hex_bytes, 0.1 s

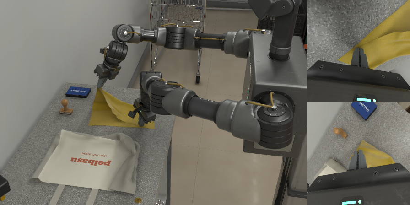R -254 906 1487, -44 89 13, 65 21 73, 2. L -67 1042 1374, -19 94 28, -52 -34 78, 1. Camera 1969, -1 56 83, 100 1 0

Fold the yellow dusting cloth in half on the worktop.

80E7FF80B800800800F2A7D68207BE7C07FA81CFFF
